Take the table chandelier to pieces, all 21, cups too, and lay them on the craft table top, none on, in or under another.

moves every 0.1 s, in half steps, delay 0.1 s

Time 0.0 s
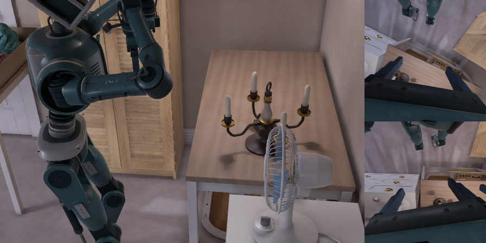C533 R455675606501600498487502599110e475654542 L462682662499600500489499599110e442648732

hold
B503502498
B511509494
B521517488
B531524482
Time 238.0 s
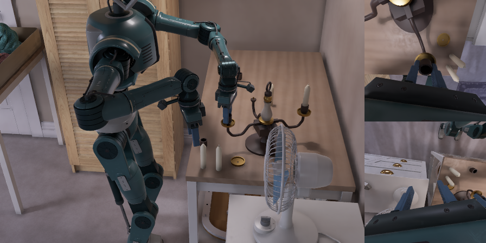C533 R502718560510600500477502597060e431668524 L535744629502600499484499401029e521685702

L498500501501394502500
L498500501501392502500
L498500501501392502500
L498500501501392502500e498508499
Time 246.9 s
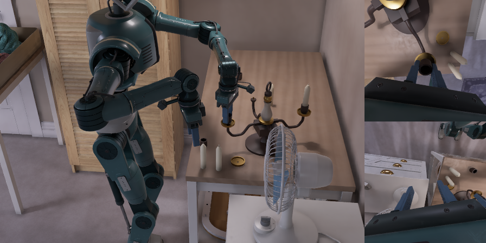C533 R502718560509600500477502597060e431668524 L535744629501600499474500403029e521684702

L496500499501392502500
L498500501501392502500
L498500501501392502500e498506499
L496500501501390502500
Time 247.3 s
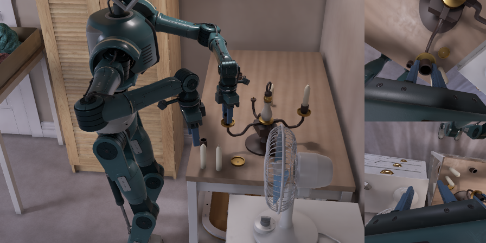C533 R502718560510600500477502597060e431668524 L535744628502600499550499413029e521686702

L496500501501392502500
L496500501501392502500
L496502501501392502500
L496502499501394504500e496510495
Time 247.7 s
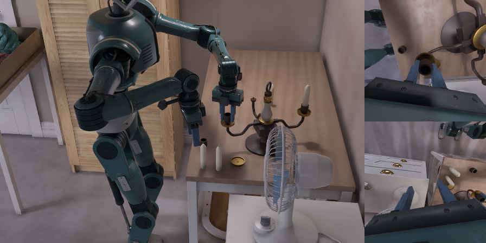C533 R502718560509600500477502597060e431668524 L535744628502600500597498475029e520689702

L494502500501394504500
L494502500501394504500
L494502500499394504500
L492502500499394504500
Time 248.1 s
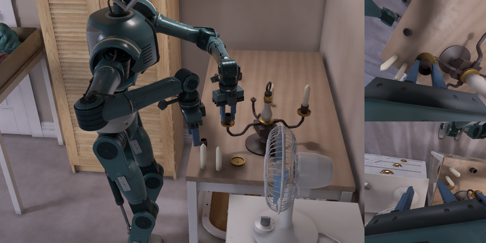C533 R502718560509600500477502597060e431668524 L535743627501600501587498550029e519692701

L492502500499392502500e496514499
L491502498499392502500
L491500498499394504500
L491500498499396504500
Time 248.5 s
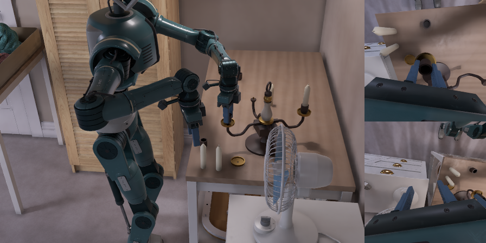C533 R502718560509600500477502597060e431668524 L536744627501600501535499594029e518694701

L491500496499394502500
L491500496499392502500e492518494
L491500496501394502500e492516494
L491500496501394502500e492518492
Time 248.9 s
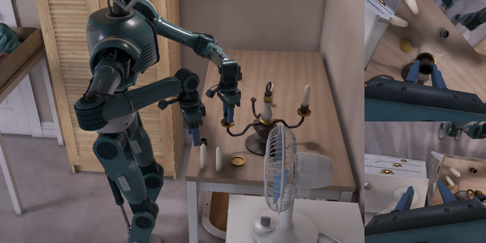C533 R502718560509600500477502597060e431668524 L536743627500600500459500591029e517698701

L491500496499396502500
L491500496499406502500
L491500496499420504500
L493500496499442504500
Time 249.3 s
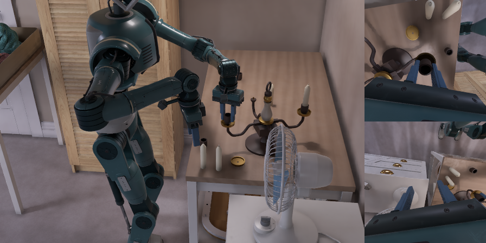C533 R502718560509600500477502597060e431668524 L537743628501600500406501535029e514703699

L493502496499462504500
L493502498499482502500
hold
L493502498501500504500
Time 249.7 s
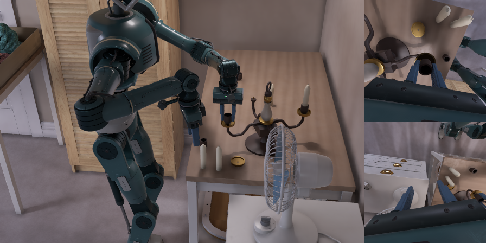C533 R502718560510600500477502597060e431668524 L537743628501600499402501518029e514704699

hold
hold
L493500498499500502514
L493500498499500502513
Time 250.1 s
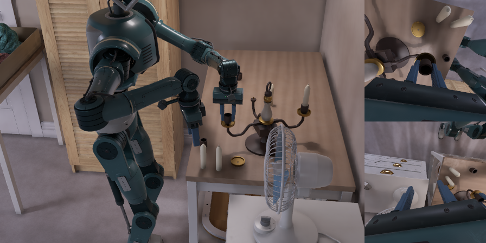C533 R502718560509600500477502597060e431668524 L537743628501600499402501518030e513704698

hold
L500500500
R500500500
hold
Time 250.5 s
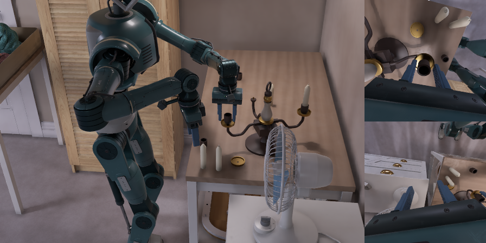C533 R502718560510600500477502597060e431668524 L536743628500600499402500518042e513704698

hold
L500500500500518500500
L500500500500538500500
L501500502500562500500e510480506
L500500500500584500500e512476507
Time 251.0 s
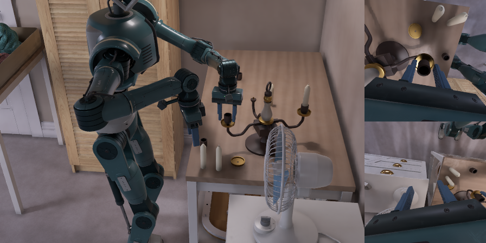C533 R502718560510600500477502597060e431668524 L536743627499600499407500536042e514702699

L500500500500596500500e512478505
L500500500500602500500e510480506
L500498500500606500500e509480504
L500500500500608500500e509480504
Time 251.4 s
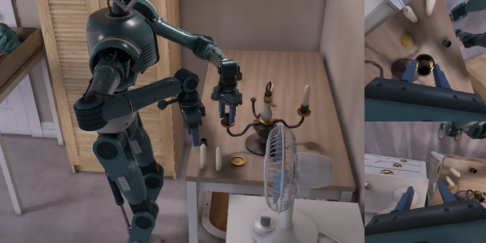C533 R502718560510600500477502597060e431668524 L535743627499600500445500583042e516699700

L500502500500608500500
L502500499500604500500
L500500500500606500500
L500498500500608500500
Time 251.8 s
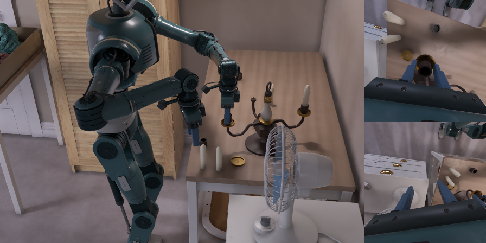C533 R502718560510600500477502597060e431668524 L535744627499600500520500598042e518695701

L500500500500606500500
L500500500500606500500e507480502
L500500500500606500500e507478502
L498498501500606500500
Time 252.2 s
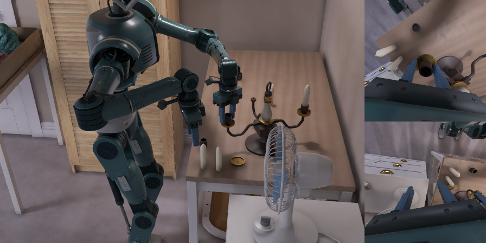C533 R502718560510600500477502597060e431668524 L534743627500600501589500547042e519691701

L498500501500606500500
L500500500500608500500
L502500499500606500500
L502500499500604500500
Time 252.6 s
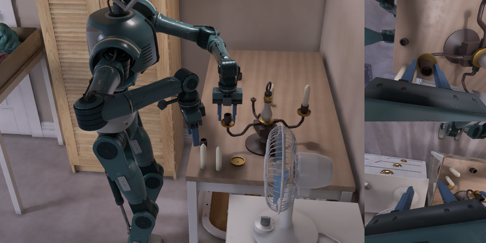C533 R502718560510600500477502597060e431668524 L534743628500600501598500480042e520689701

L500500500500606500500e504484501
L500500500500606500500e504484501
L500500500499606498500e502486501
L500500500500606500500e502490501
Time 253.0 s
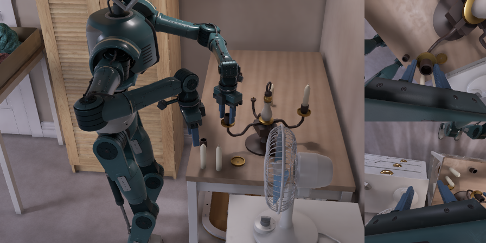C533 R502718560510600500477502597060e431668524 L534743628501600500547500412042e521685701

L500500500500608500500e502490499
L500500500500608500500e502492499
L500498500500606500500e502490499
L498502501500604500500e502492499
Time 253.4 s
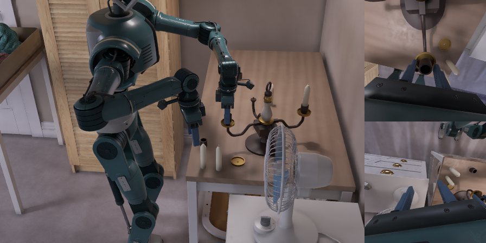C533 R502718560510600500477502597060e431668524 L535743629501600500471500404042e521683701

L500500500500594500500
L500498500500580500500
L500500500500558500500
L500500500500538500500
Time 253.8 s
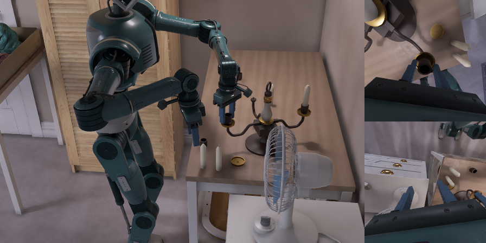C533 R502718560510600500477502597060e431668524 L535743628500600499423500436042e521682701

L500500500500518500500
hold
hold
L500500500500500500496
